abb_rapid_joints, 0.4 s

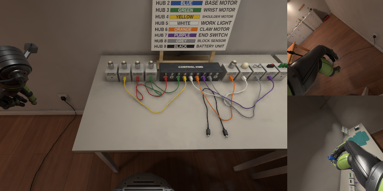R joints 147 67 -89 76 -138 87 -70, 449 -606 677, 95 -15 -27, -15 -99 0, 5, tips 14 36 124, 24 56 126, 6 56 125, -10 42 56, -22 42 51. L joints 121 72 -127 121 -113 104 -45, 384 427 145, 3 -1 -100, -1 -100 1, 23, tips 15 -28 124, 23 -65 125, 6 -66 125, -10 -40 66, -22 -40 59. Torso joints 388. Base. Head 0 52. Camera 97 1 550, 62 0 -79, 0 -100 0
T_ROB_R: MoveAbsJ [146.8,66.6,-88.9,75.9,-137.5,86.5,-69.9], vmax, fine, tool0;
T_ROB_R: g_MoveTo 5.5;
T_ROB_R: Set_thumb [14.1,35.5,124.3];
T_ROB_R: Set_index [24.3,55.9,126.0];
T_ROB_R: Set_middle [6.2,56.1,124.8];
T_ROB_R: Set_ring [-10.4,42.4,56.0];
T_ROB_R: Set_little [-22.1,42.3,50.8];
T_ROB_L: MoveAbsJ [120.7,71.8,-126.7,120.9,-112.9,104.1,-45.1], vmax, fine, tool0;
T_ROB_L: g_MoveTo 22.9;
T_ROB_L: Set_thumb [15.3,-27.6,124.3];
T_ROB_L: Set_index [23.5,-65.5,125.3];
T_ROB_L: Set_middle [6.3,-65.5,125.2];
T_ROB_L: Set_ring [-9.8,-40.0,66.3];
T_ROB_L: Set_little [-21.7,-39.6,59.0];
Set_torso [388.4];
Set_base [0.0,0.0,0.0];
Set_head [0.0,51.9];

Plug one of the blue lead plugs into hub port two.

T_ROB_R: MoveAbsJ [146.8,66.9,-88.9,75.8,-137.5,86.3,-70.1], vmax, fine, tool0;
T_ROB_R: g_MoveTo 0.0;
T_ROB_R: Set_thumb [18.7,63.6,111.8];
T_ROB_R: Set_index [20.3,39.3,119.0];
T_ROB_R: Set_middle [5.3,43.8,118.2];
T_ROB_R: Set_ring [-10.6,42.6,55.9];
T_ROB_R: Set_little [-21.7,42.3,50.7];
T_ROB_L: MoveAbsJ [120.7,71.6,-126.6,121.2,-112.7,104.4,-44.8], vmax, fine, tool0;
T_ROB_L: g_MoveTo 22.7;
T_ROB_L: Set_thumb [15.7,-27.0,124.5];
T_ROB_L: Set_index [23.5,-65.8,125.2];
T_ROB_L: Set_middle [6.3,-65.4,125.2];
T_ROB_L: Set_little [-21.4,-39.7,58.6];
Set_base [13.4,78.5,-0.1];
